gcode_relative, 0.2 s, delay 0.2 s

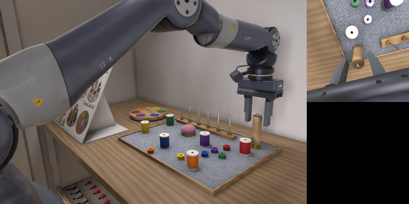R 707 -124 97, 0 0 -100, 16 99 0, 46. Base. Camera 29 -350 333, 70 67 -25, 68 -74 -5

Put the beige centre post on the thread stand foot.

G91 G1 X0.1 Y-0.1 Z-2.9
